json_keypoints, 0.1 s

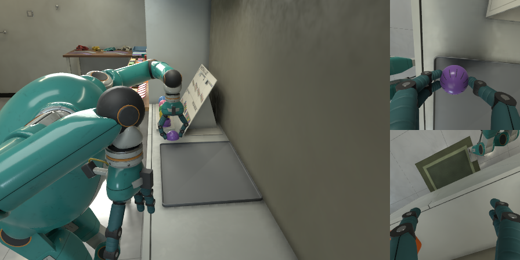R 250 -480 168, 0 0 -100, 36 93 0, 126, tips 0 -75 146, 12 74 147, -12 74 147. L 374 189 68, 0 0 -100, 100 4 0, 46, tips 0 32 145, 12 -31 147, -12 -32 147. Base. Camera 301 -908 543, 14 91 -38, 99 -14 2
{"right": {"points": [250.4, -480.2, 287.9, 223.6, -548.4, 168.1, 276.5, -412.3, 167.8], "thumb": [0.0, -74.9, 145.6], "index": [11.5, 73.7, 146.7], "middle": [-11.5, 73.7, 146.7]}, "left": {"points": [374.2, 188.3, 187.5, 406.6, 189.9, 67.4, 340.7, 187.3, 67.7], "thumb": [0.0, 31.5, 145.0], "index": [11.5, -31.0, 146.6], "middle": [-11.5, -32.1, 146.6]}, "base": [0.0, 0.0, 0.000]}

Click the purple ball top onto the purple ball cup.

{"right": {"points": [250.2, -480.3, 287.9, 223.4, -548.5, 168.0, 276.3, -412.3, 167.8], "index": [11.5, 73.6, 146.8], "middle": [-11.5, 73.6, 146.8]}, "left": {"points": [370.6, 209.0, 215.4, 395.7, 210.4, 95.2, 344.4, 208.3, 95.5], "thumb": [0.0, 15.4, 140.6], "index": [11.5, -17.5, 143.8], "middle": [-11.5, -17.5, 143.6]}, "base": [0.0, 0.1, 0.000]}
